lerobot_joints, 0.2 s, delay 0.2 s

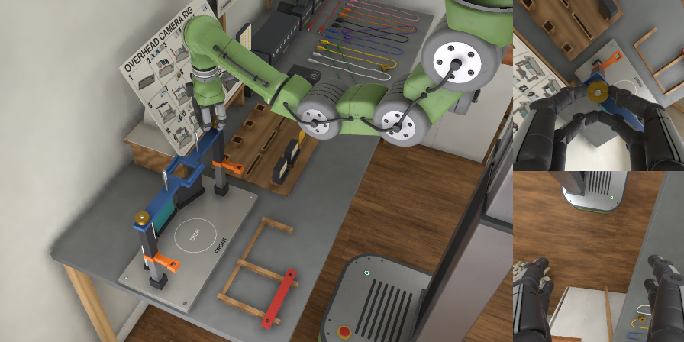R joints 89 -53 41 115 134 128 35, 84 -368 191, 0 0 -100, 98 17 0, 126, tips 18 -74 147, 18 74 147, -18 74 147, -18 -74 147. L joints -6 21 34 56 124 142 90, 594 141 278, 0 0 -100, -76 65 0, 21, tips 18 17 147, 18 -20 147, -18 -5 142, -18 5 142. Torso joints 848. Base. Camera 89 952 1133, 29 -62 -73, -90 -43 0
{"right_j1.pos": 88.8, "right_j2.pos": -53.0, "right_j3.pos": 40.7, "right_j4.pos": 114.7, "right_j5.pos": 133.9, "right_j6.pos": 128.3, "right_j7.pos": 35.2, "right_grip.pos": 100, "right_thumb_x.pos": 18.4, "right_thumb_y.pos": -73.9, "right_thumb_z.pos": 146.7, "right_index_x.pos": 18.4, "right_index_y.pos": 73.7, "right_index_z.pos": 146.7, "right_middle_x.pos": -18.4, "right_middle_y.pos": 73.7, "right_middle_z.pos": 146.7, "right_ring_x.pos": -18.4, "right_ring_y.pos": -73.7, "right_ring_z.pos": 146.7, "left_j1.pos": -6.3, "left_j2.pos": 20.6, "left_j3.pos": 33.8, "left_j4.pos": 55.6, "left_j5.pos": 124.2, "left_j6.pos": 142.3, "left_j7.pos": 90.0, "left_grip.pos": 17, "left_thumb_x.pos": 18.5, "left_thumb_y.pos": 17.4, "left_thumb_z.pos": 146.8, "left_index_x.pos": 18.4, "left_index_y.pos": -19.9, "left_index_z.pos": 146.6, "left_middle_x.pos": -18.4, "left_middle_y.pos": -5.1, "left_middle_z.pos": 141.9, "left_ring_x.pos": -18.4, "left_ring_y.pos": 5.3, "left_ring_z.pos": 141.6, "t1.pos": 847.5, "forward.pos": 0.0, "left.pos": 0.0, "turn_left.pos": 0.0}

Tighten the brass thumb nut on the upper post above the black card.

{"right_j1.pos": 88.9, "right_j2.pos": -53.0, "right_j3.pos": 40.7, "right_j4.pos": 114.6, "right_j5.pos": 133.9, "right_j6.pos": 128.3, "right_j7.pos": 35.1, "right_grip.pos": 100, "right_thumb_x.pos": 18.4, "right_thumb_y.pos": -73.8, "right_thumb_z.pos": 146.7, "right_index_x.pos": 18.4, "right_index_y.pos": 73.6, "right_index_z.pos": 146.7, "right_middle_x.pos": -18.4, "right_middle_y.pos": 73.6, "right_middle_z.pos": 146.7, "right_ring_x.pos": -18.4, "right_ring_y.pos": -73.6, "right_ring_z.pos": 146.7, "left_j1.pos": -7.1, "left_j2.pos": 20.9, "left_j3.pos": 36.5, "left_j4.pos": 51.0, "left_j5.pos": 126.5, "left_j6.pos": 139.3, "left_j7.pos": 64.6, "left_grip.pos": 5, "left_thumb_x.pos": 18.3, "left_thumb_y.pos": -7.0, "left_thumb_z.pos": 135.8, "left_index_x.pos": 18.4, "left_index_y.pos": 13.9, "left_index_z.pos": 129.8, "left_middle_x.pos": -18.4, "left_middle_y.pos": 12.3, "left_middle_z.pos": 132.5, "left_ring_x.pos": -18.4, "left_ring_y.pos": -11.9, "left_ring_z.pos": 132.3, "t1.pos": 847.6, "forward.pos": 0.0, "left.pos": -0.1, "turn_left.pos": 0.0}
